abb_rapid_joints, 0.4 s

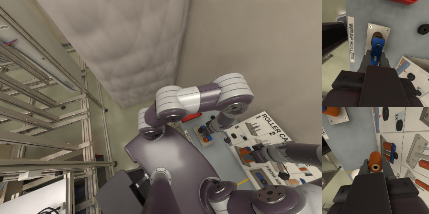R joints 14 14 33 111 0 23 -82, 366 -266 1034, 0 0 -100, 93 -37 0, 38. L joints -40 28 33 100 0 18 108, 329 -36 973, 0 0 -100, 93 -37 0, 28. Torso joints 833. Base. Camera -14 45 1689, 31 34 -89, 73 -69 0
T_ROB_R: MoveAbsJ [14.0,14.0,32.5,110.8,0.0,22.5,-82.4], vmax, fine, tool0;
T_ROB_R: g_MoveTo 37.5;
T_ROB_L: MoveAbsJ [-39.8,28.2,33.2,100.2,-0.1,18.5,108.3], vmax, fine, tool0;
T_ROB_L: g_MoveTo 27.7;
Set_torso [833.4];
Set_base [0.0,0.0,0.0];

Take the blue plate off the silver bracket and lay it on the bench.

T_ROB_R: MoveAbsJ [14.0,13.9,32.5,111.0,0.0,22.5,-82.4], vmax, fine, tool0;
T_ROB_R: g_MoveTo 24.0;
T_ROB_L: MoveAbsJ [-39.7,25.3,32.2,101.8,0.0,20.7,108.1], vmax, fine, tool0;
T_ROB_L: g_MoveTo 14.8;
